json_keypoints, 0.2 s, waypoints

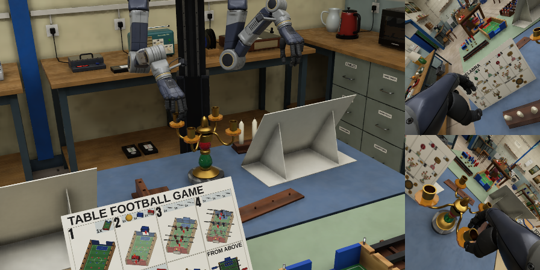R 538 -44 237, 2 -2 -100, 83 56 0, 31, tips 15 23 125, 24 69 126, 6 70 125, -10 40 66, -21 39 59. L 303 397 368, 0 0 -100, -89 -46 0, 44, tips 15 -17 124, 24 -76 125, 6 -76 125, -10 -40 66, -22 -39 60. Base. Camera 2085 65 811, -92 -1 -39, 0 100 -3
{"right": {"points": [535.7, -42.2, 356.5, 516.6, -58.4, 236.4, 558.8, -29.7, 236.6], "thumb": [14.9, 23.4, 124.7], "index": [24.0, 69.4, 125.6], "middle": [6.1, 69.6, 125.5], "ring": [-9.7, 40.2, 66.2], "little": [-21.4, 38.8, 59.2]}, "left": {"points": [302.5, 396.9, 487.6, 274.6, 382.2, 367.5, 331.1, 411.8, 367.7], "thumb": [15.3, -17.2, 124.1], "index": [23.9, -75.8, 125.0], "middle": [6.3, -76.2, 125.1], "ring": [-10.1, -40.4, 65.8], "little": [-21.5, -38.8, 59.8]}, "base": [0.0, 0.0, 0.000]}

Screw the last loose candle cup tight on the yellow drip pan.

{"right": {"points": [537.0, -44.0, 356.8, 527.1, -67.0, 236.7, 552.0, -22.7, 237.0], "thumb": [15.0, 23.1, 124.7], "index": [24.0, 69.6, 125.8], "little": [-21.1, 38.9, 59.5]}, "left": {"points": [302.6, 397.2, 487.5, 274.7, 382.4, 367.4, 331.2, 412.1, 367.6], "thumb": [15.9, -16.7, 124.1], "index": [23.9, -76.2, 125.0], "middle": [6.3, -76.1, 125.1], "ring": [-10.2, -40.1, 65.5], "little": [-21.2, -39.3, 59.4]}}
